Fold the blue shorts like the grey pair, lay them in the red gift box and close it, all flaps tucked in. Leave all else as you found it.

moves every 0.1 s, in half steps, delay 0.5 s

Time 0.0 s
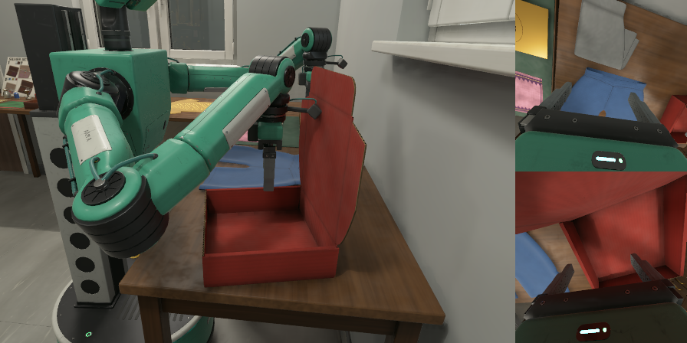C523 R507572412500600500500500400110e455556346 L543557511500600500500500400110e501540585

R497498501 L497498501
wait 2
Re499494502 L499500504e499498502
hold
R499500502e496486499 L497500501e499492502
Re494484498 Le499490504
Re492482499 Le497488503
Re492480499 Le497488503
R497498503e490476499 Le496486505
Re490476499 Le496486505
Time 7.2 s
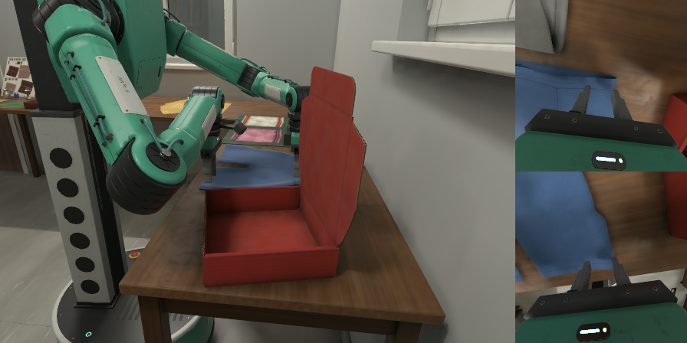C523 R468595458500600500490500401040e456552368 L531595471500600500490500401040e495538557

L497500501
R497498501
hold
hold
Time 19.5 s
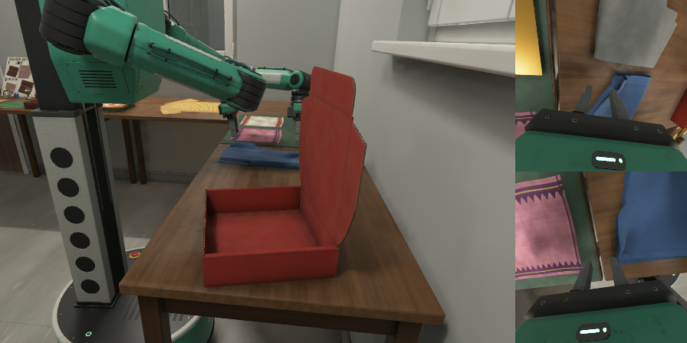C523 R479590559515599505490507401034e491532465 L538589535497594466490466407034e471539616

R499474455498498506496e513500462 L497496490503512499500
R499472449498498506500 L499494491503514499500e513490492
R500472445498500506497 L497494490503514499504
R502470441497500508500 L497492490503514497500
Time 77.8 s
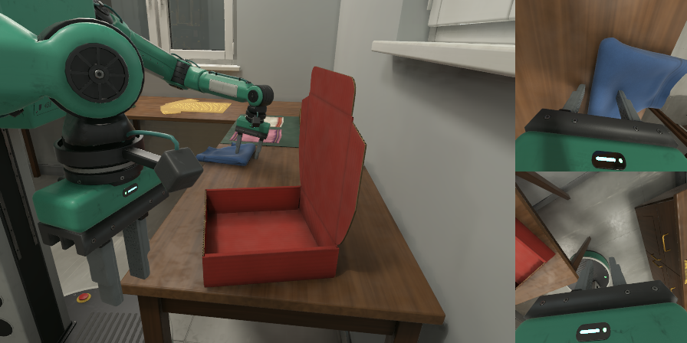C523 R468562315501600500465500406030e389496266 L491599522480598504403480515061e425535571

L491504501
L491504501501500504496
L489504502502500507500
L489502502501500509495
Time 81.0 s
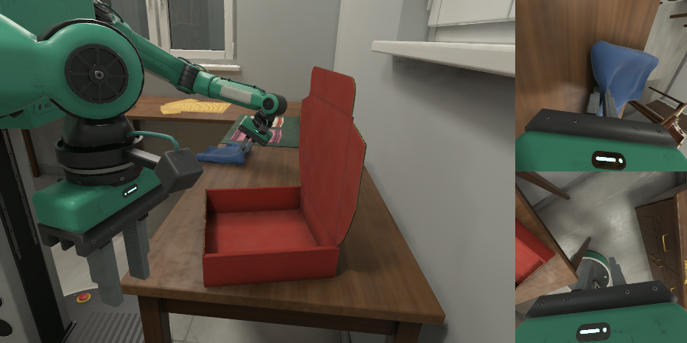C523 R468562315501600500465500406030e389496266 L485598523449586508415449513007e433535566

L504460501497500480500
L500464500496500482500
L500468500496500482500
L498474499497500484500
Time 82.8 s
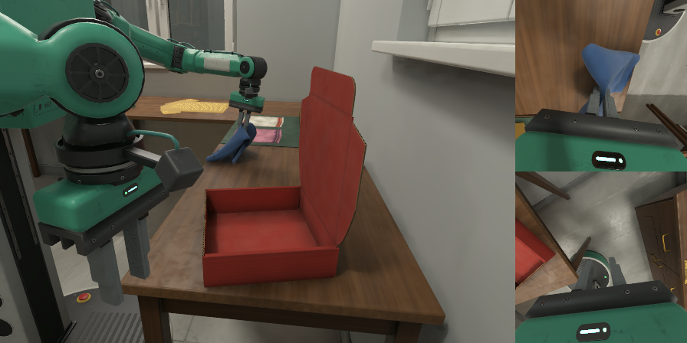C523 R468562315501600500465500406030e389496266 L487577523484599503403484516007e422521578

L501456492498514489500
L501462490498518493500
L503468486498522495500
L502472477499524497500
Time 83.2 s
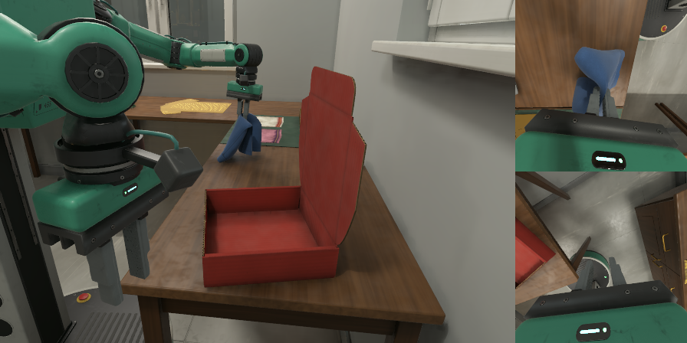C523 R468562315501600500465500406030e389496266 L487566522494600502403493524007e419517580

L502472471500526500500
L505472468500526500500e535498485
L507476462500526500500
L506478458500528500500
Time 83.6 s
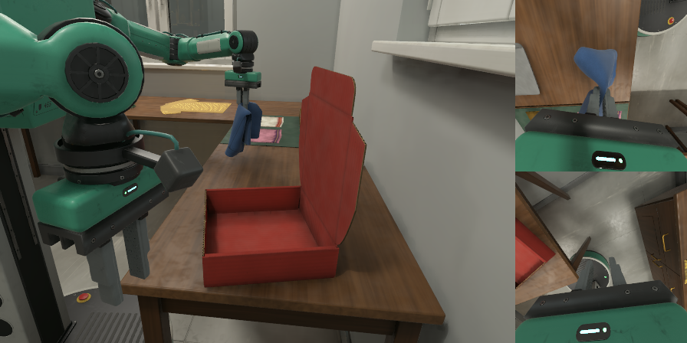C523 R468562315501600500465500406030e390496266 L488558520500600500407500536007e419514581

L505480455500528500500
L505484455500528500500
L506488458500528500500
L505490462500528500500
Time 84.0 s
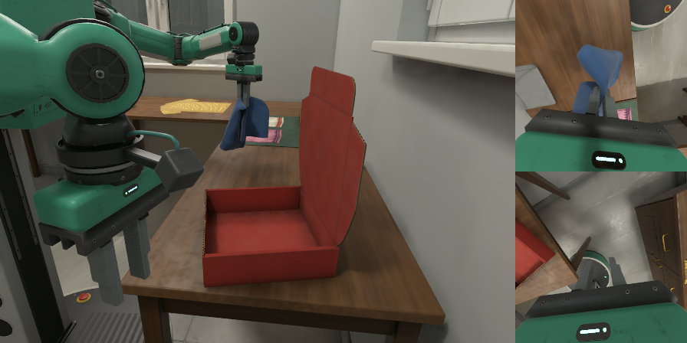C523 R468562315501600500465500406030e389496266 L490553512500600500416500554007e426515578

L504492463498528499500e530492481
L503494467498528499500e526480486
L502494469500526500500
L502496469500526500500
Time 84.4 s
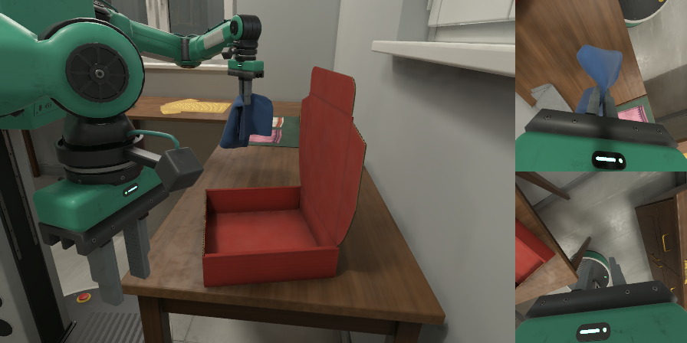C523 R468562315501600500465500406030e389496266 L491549503500600501429499571007e434516573

L502496469500526500500
L502496471498524499500
L501496473498524499500e520486486
L500496475500524500500e521474488
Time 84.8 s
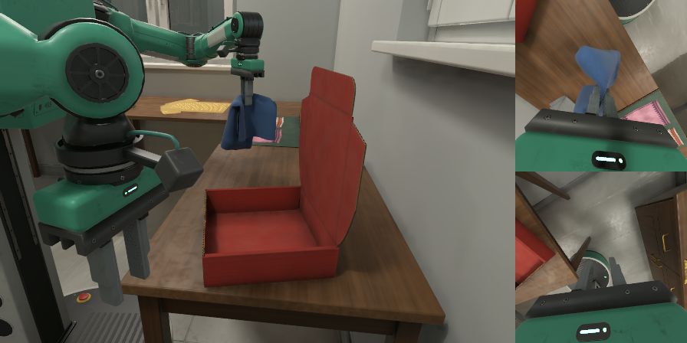C523 R468562315501600500465500406030e389496266 L492548495500600501446499584007e440514569

L500496477500522500500
L500498477500520500500
L500498481500518500500
L500498483498516499500
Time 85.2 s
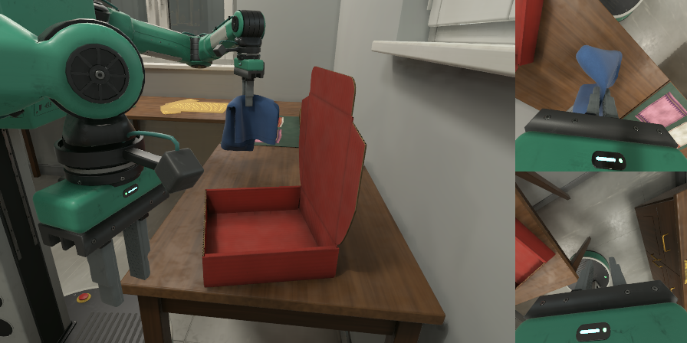C523 R468562315501600500465500406030e389496266 L493548488500600500463500593007e445513565

L499498485498514499500
L500498487500512500500
L500498494
hold
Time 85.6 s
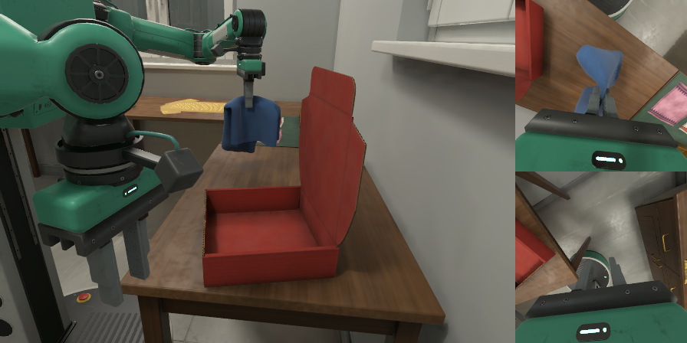C523 R468562315501600500465500406030e389496266 L494548483500600501478499597007e449512562

hold
hold
hold
hold
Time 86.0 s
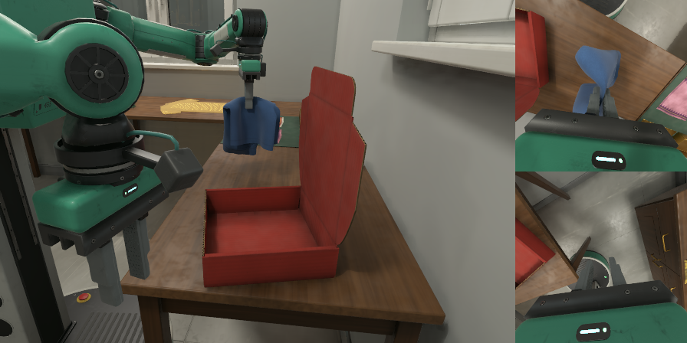C523 R468562315501600500465500406030e389496266 L494548480500600500485500599007e451512560

hold
hold
hold
hold
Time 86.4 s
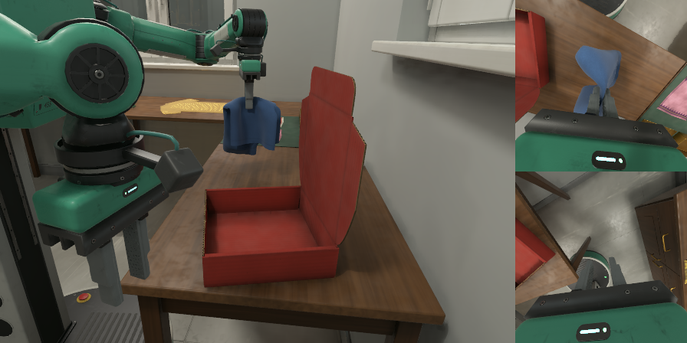C523 R468562315501600500465500406030e389496266 L494548480500600500485500599007e451512560

hold
L497496501
hold
L497498501
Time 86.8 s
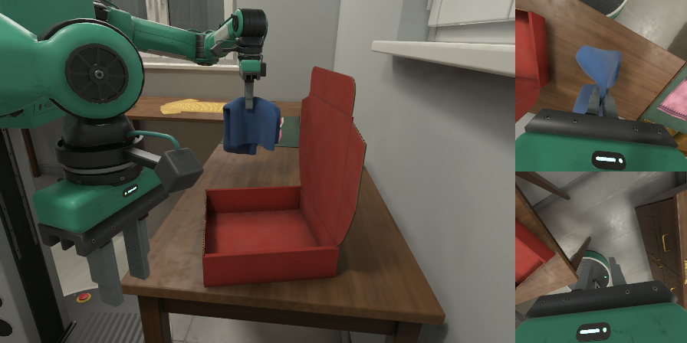C523 R468562315501600500465500406030e389496266 L494548480500600500485500599007e451512560

hold
hold
hold
hold
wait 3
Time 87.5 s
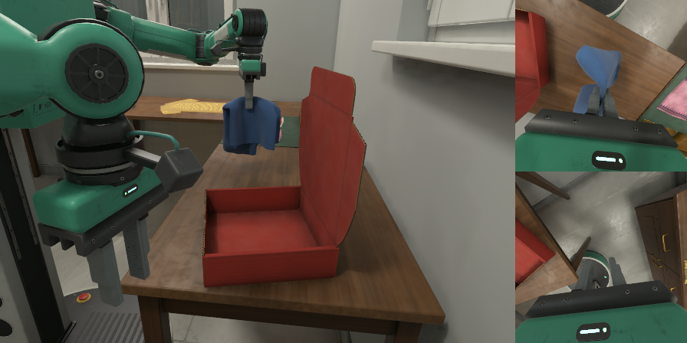C523 R468562315501600500465500406030e389496266 L494548480500600500485500599007e451512560

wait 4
R497498503 B500498500
R495498507 B500497501
R495498507 B500496502
R497498509 B500495502
R496498511500502500500 B500493502
R493498513 L497498501 B500492502
R493498514 B500491502
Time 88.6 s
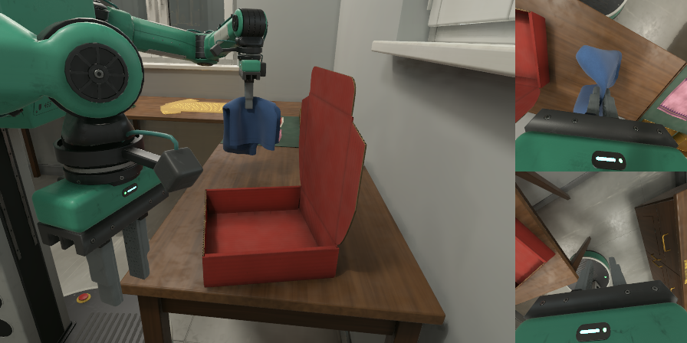C523 R468562315501600500466500406030e390496265 L494548480500600500485500599007e451512560

R494498517 B500490503
R493498519500502500500 B500489504
R493498519 B500489504
R493498521 B500488504
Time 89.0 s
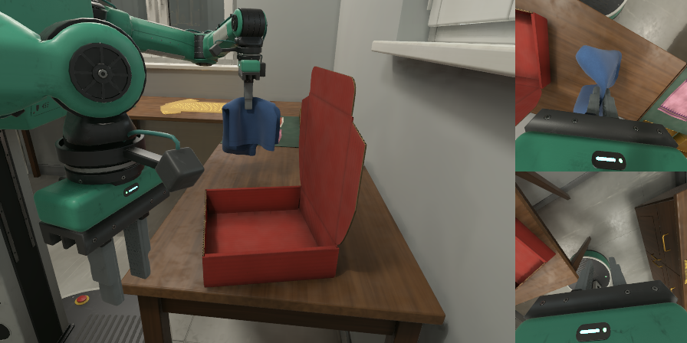C523 R468562315500600500465500406030e392496263 L494548478500600500485500599007e450512557

R492498523500502500500 B500486504
R490498522 B500485504
R490500522500502500500 B500485505
R491498526 B500485505
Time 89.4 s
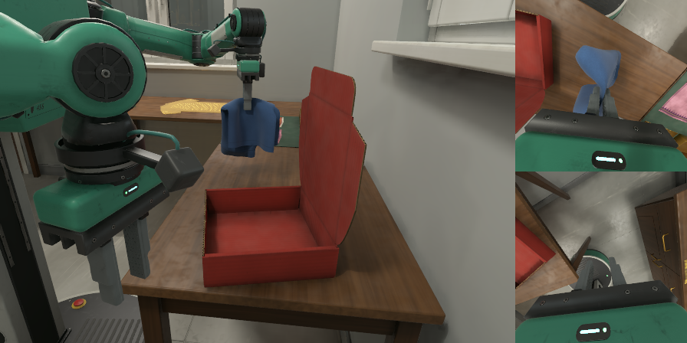C523 R468562316500600500465500406030e395497258 L493548474500600500484500599007e449512554

R491498526500502500500 B500484505
R491498526 B500484505
R491498526500502500500 B500484505
R490498528 B500483505
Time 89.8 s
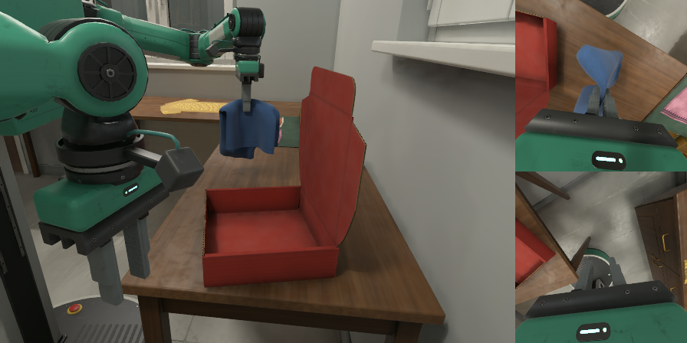C523 R468562315500600500465500406030e399498253 L492548470500600500482500598007e447512548

R490498528500502500500 B500483505
R491498525 B500484505
R491498526501502498500 B500484505
R490498528 B500483505
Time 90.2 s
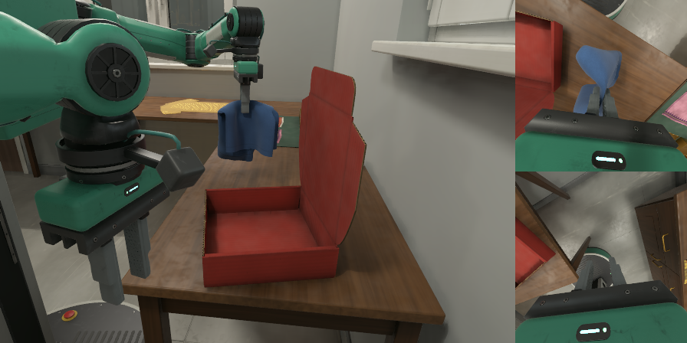C523 R468562316500600500466500406030e405499247 L492548465500600500481500598007e445512543

R489498526500502500500 B500484505
R491498525 B501485505
R491498525500502500500 B501485505
R492498523 B500486505
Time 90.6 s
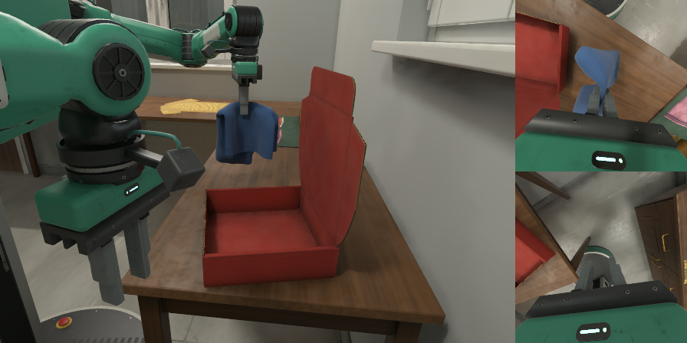C523 R468562316501600500466500406030e412501241 L491548459500600500479500598007e443512536

R491498520500502500500 B500487504
R491498520 B500487503
R493498521500502500500 B500488504
R493500519 B500489504
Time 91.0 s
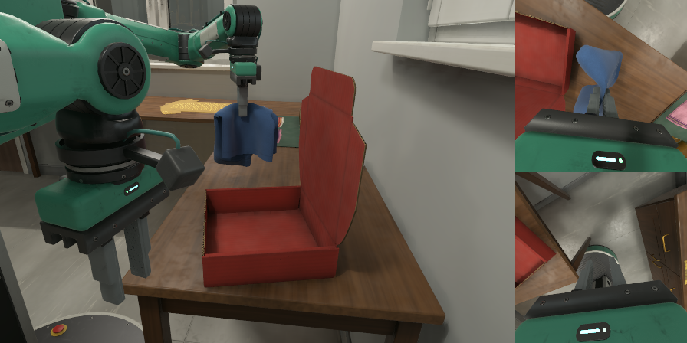C523 R469562316501600500466500406030e419503237 L491548454500600500478500597007e442512531

R494498517 B500490503
R493498514 B500491502
R493498513500502500500 B500492502
R494498511 B500494502
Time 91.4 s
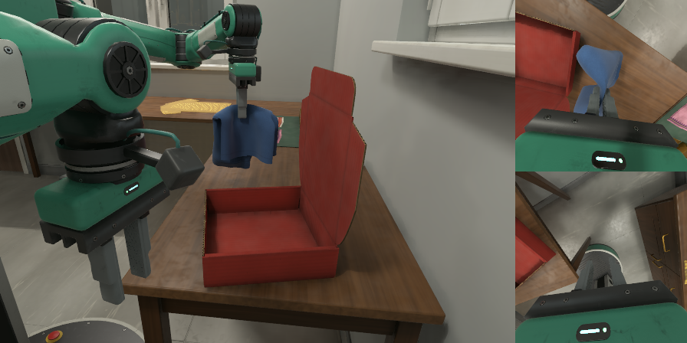C523 R468562316501600500466500406030e425504233 L491547450500600500476500597007e440512526

R497498509 B500495502
R497498508 B500496502
B500497501
R497498503
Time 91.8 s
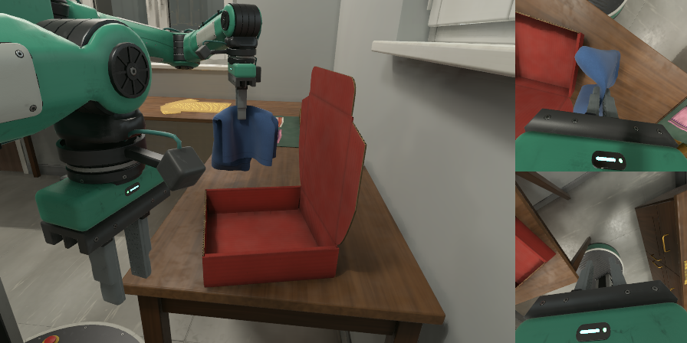C523 R468562316501600500466500406030e429505231 L490548447500600500476500597007e440512523

hold
hold
hold
hold
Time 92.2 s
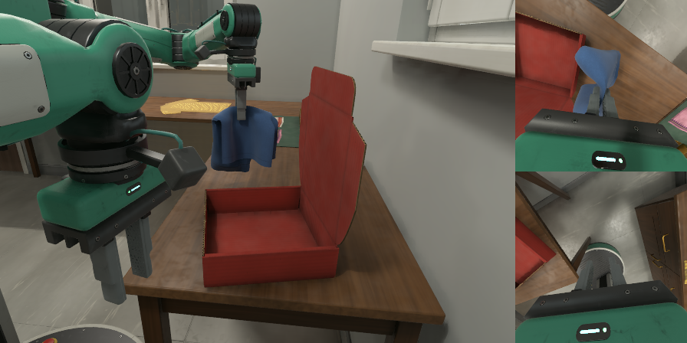C523 R469562316500600500466500406030e432506230 L490548446500600500475500597007e439512521

hold
hold
hold
L497500501504502499500
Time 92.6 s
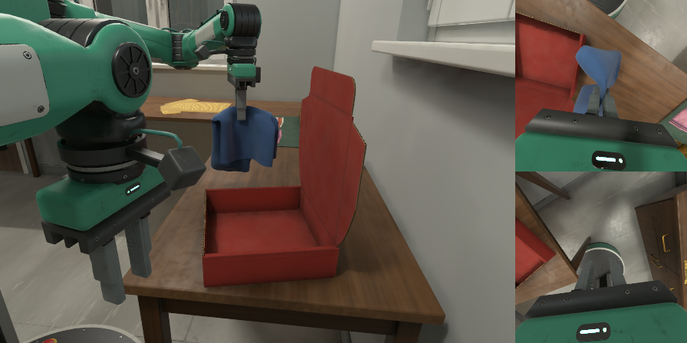C523 R468562316500600500466500406030e432506230 L490548446500600500475500597007e439512521

L500500500511502500500e516484491
L501502498515504501500e522476486
L501504496516504502500e525476483
L502510494519504500500e531474477
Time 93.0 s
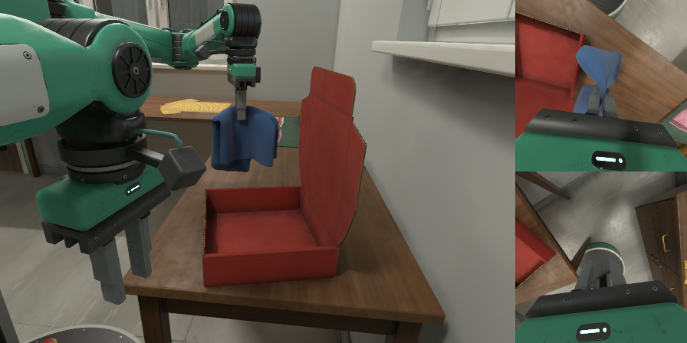C523 R468562316500600500466500406030e432506230 L490548446500600500475500597007e439512521

L503512491522504499500e535468474
L505514485522506499500e540464465
L507516479523506500500e544464458
L508520477525506500500e547466451
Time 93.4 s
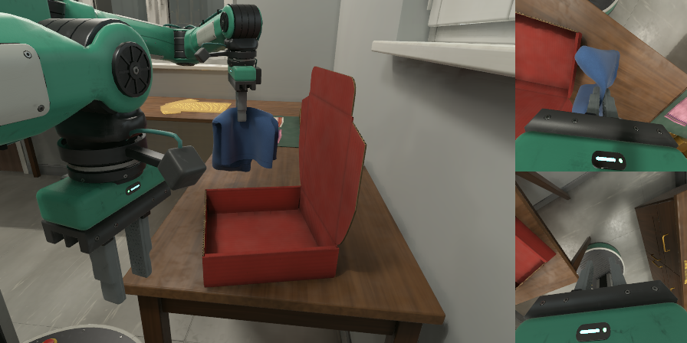C523 R468562316501600500466500406030e432506230 L491549446499599510478490597007e443508518

L507520473525506500500e550466441
Re504504501 L507524469525504502500e552468431
L508528465525502502500e553472421
Re502496501 L512532455525500502500e555470405
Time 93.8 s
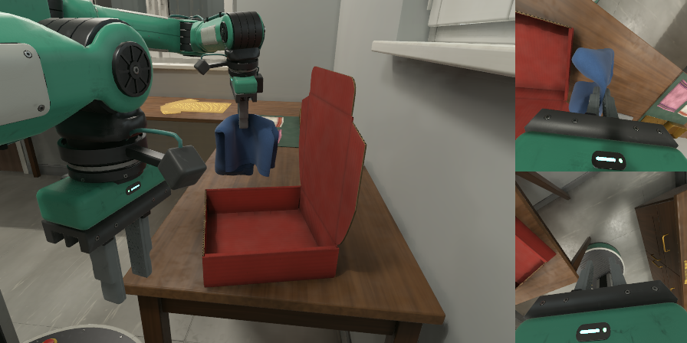C523 R468562316500600500466500406030e432506230 L492553442500596527481474595007e452500511

L512540447525498502500e556470390
Re502508501 L513540445523498502500e550472384
L511536446518500502500e538476388
L508534448512500502500
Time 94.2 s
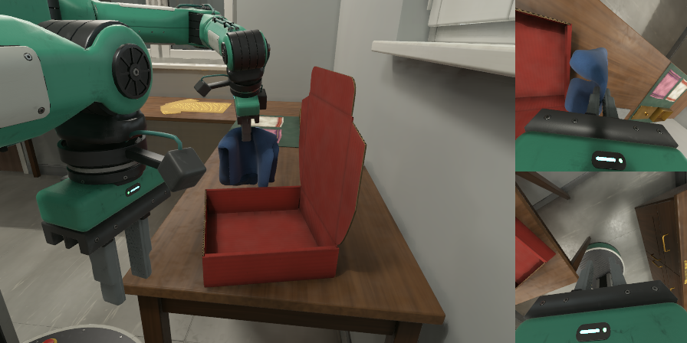C523 R469562316500600500466500406030e432506230 L495558435500589545484456588007e463493497

L509530452506500500500
L505530457
L503528461502500501500e511524451
L504522465
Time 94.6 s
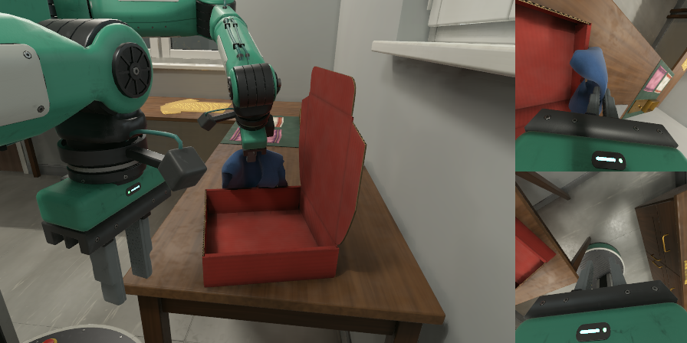C523 R468562316500600500466500406030e432507230 L498568423497580560485441579007e473487472

L502518471
L499510485501500498500
hold
hold
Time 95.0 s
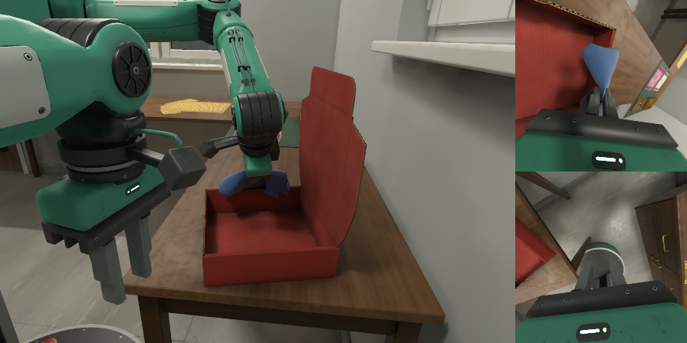C523 R468561316500600500466500406030e432506230 L500575413496578563485438577007e476492459

hold
hold
hold
hold
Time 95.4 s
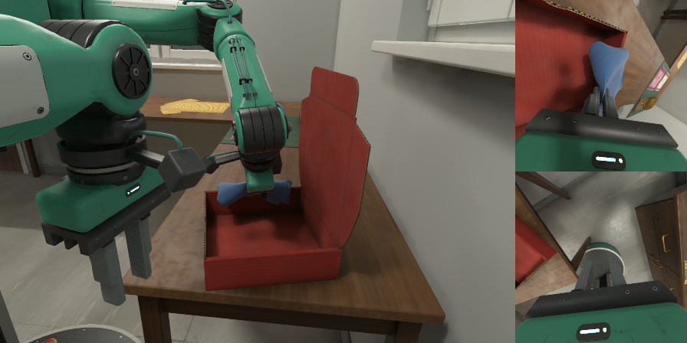C523 R469562316500600500466500406030e432506230 L500577409497577563484437576007e477495455

L497500501
hold
hold
hold
L500498494
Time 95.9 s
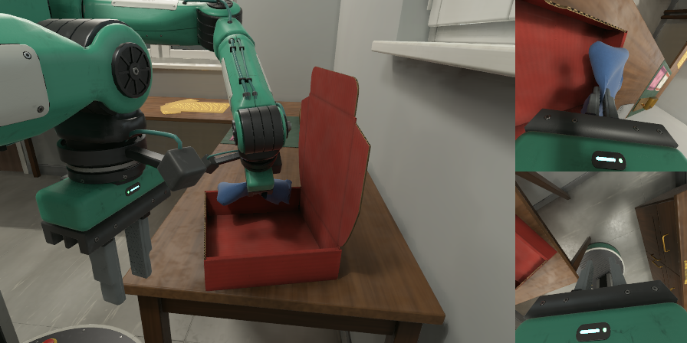C523 R468562316500600500466500406030e432506230 L500577409497577563484437576007e477494455

L501498485
L502498482
L504498478499500502500
L502498475497498501500
L501500473
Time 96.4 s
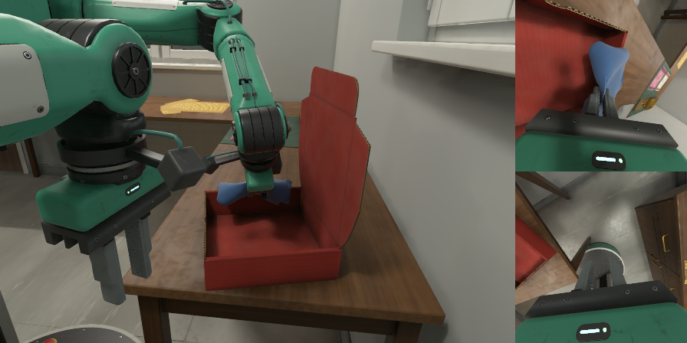C523 R468562316500600500466500406030e432506230 L500577409497577563484437576007e477495454

L504502472
L504502472498500499500
L502504469496500499500e500504470
L502508469494500498500
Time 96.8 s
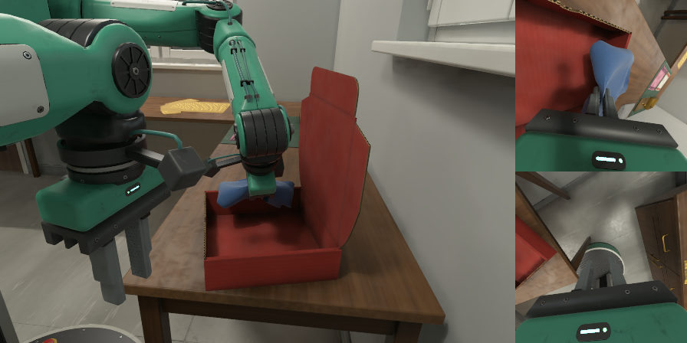C523 R468562316500600500466500406030e432506230 L501577404496578563485437576007e477496450

L503512467492500497500
L503516467492500499500
L504518470492502499500
L504520470492502497500
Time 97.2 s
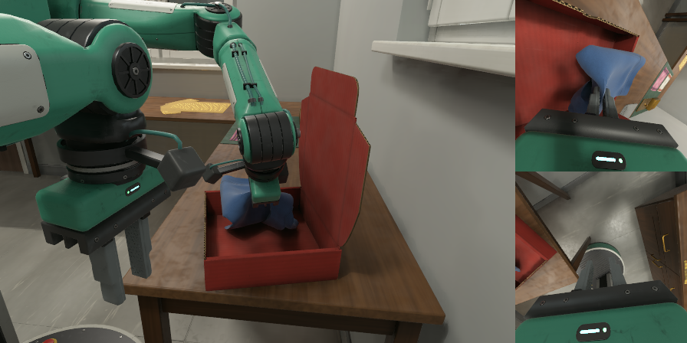C523 R468562316500600500466500406030e432506230 L502578397496579561484439577007e477498444

L503520473492500497500
L502520477492500499500
L500522481490502499500
L500524483490502499500
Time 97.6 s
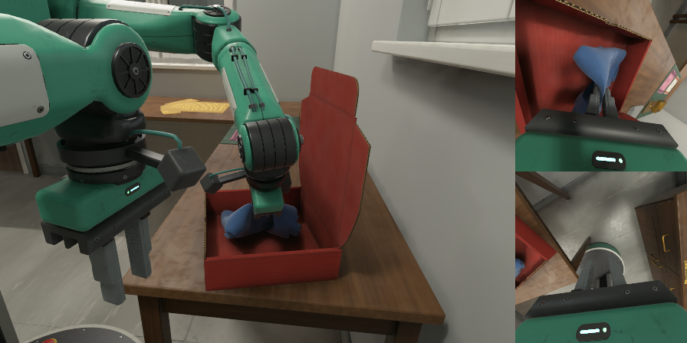C523 R468562316500600500466500406030e432506230 L504582390496582557483443581007e477501439

L501520485492500497500
L500518487494500498500
L499518491494500498500
L498516493494500500500
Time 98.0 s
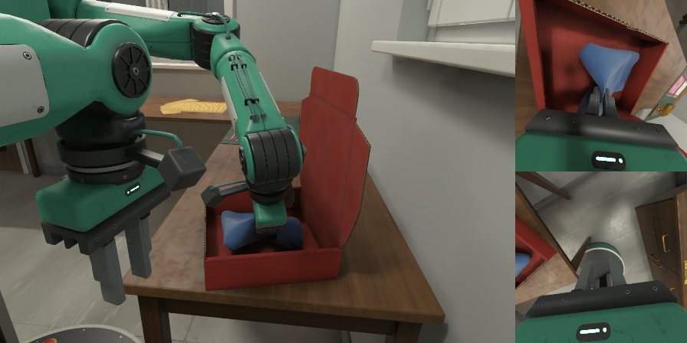C523 R468562316500600500466500406030e432506230 L505587384497585552483448584007e476505437

L499508497e500502494
hold
hold
hold
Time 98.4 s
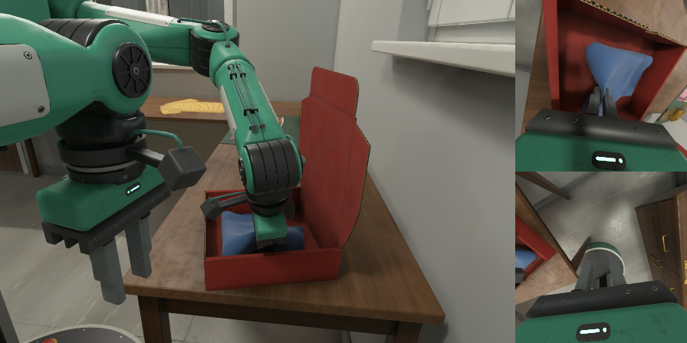C523 R468562316500600500466500406030e432506230 L505592381499588548483453587007e476508436

L497502501
L498506499498500499500
L499508497
L498510495497500501500
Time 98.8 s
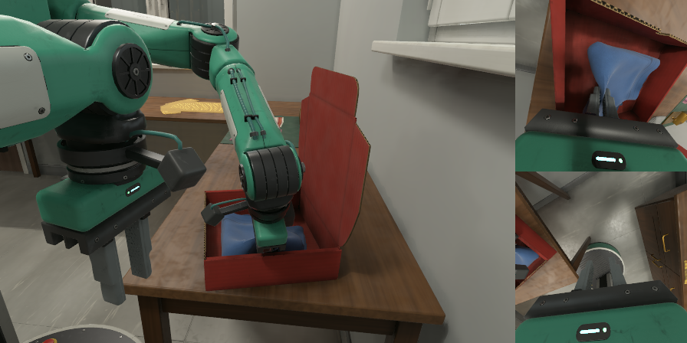C523 R468562316500600500466500406030e432506230 L505594380498589546483455588007e476508435

L498510495
L496508499497500501513
L496502505
L497496509498500499522
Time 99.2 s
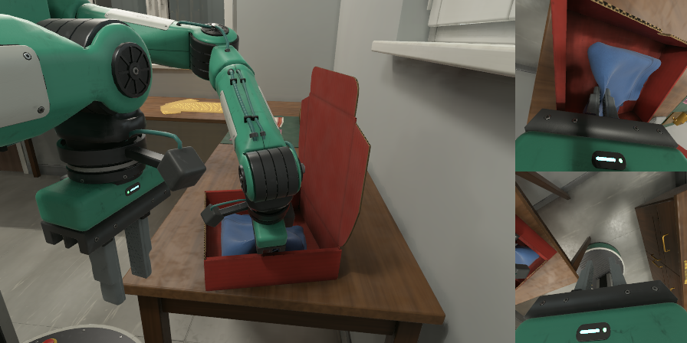C523 R468562316500600500466500406030e432506230 L505595379499589545483455588007e476509435

L496492511496500499500
L496492511492500499518
L497494508484502497500
L497496501476502496514
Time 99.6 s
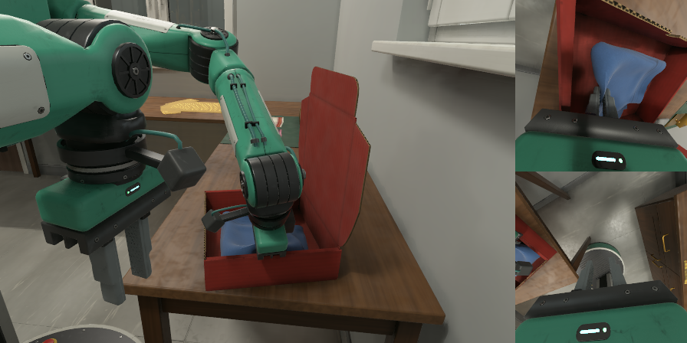C523 R468562316500600500466500406030e432506230 L505597379498590544484456588020e476510435

L499498497470502496500
L499498496470502496508
L499498496474500495500
L499498496480500497500
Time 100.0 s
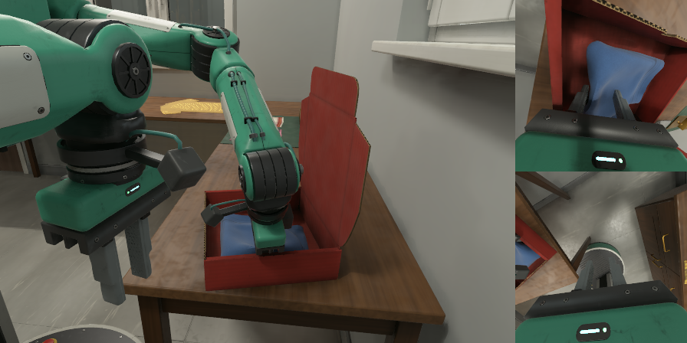C523 R468562316500600500466500406030e432506230 L505596380499592540483461590056e476509441

hold
hold
hold
L498472499496500499500e502482507
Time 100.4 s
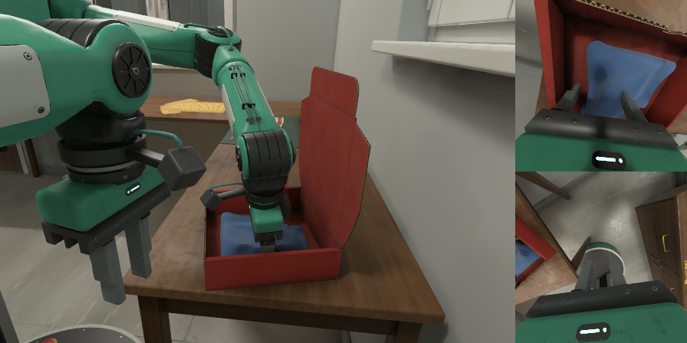C523 R468562316500600500466500406030e432506230 L505596380502598519484481597078e476510453

L498448499492500499500
L499446502491498501500
L499460504493496502495
L497472501494486500500
